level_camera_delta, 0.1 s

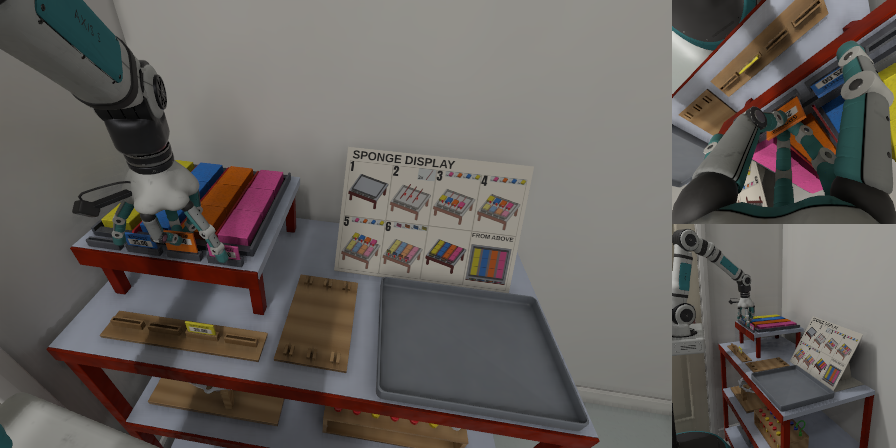R -257 383 433, -3 99 9, 14 -9 99, 1, tips 0 -7 145, 89 -29 145, 5 7 147, -6 7 148, -89 -29 145. Base. Camera 596, 3 62 78, 100 -5 0

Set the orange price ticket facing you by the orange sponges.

R500500500500501500499t498513492i500500500m489486489r510487490l500500500 B500500500
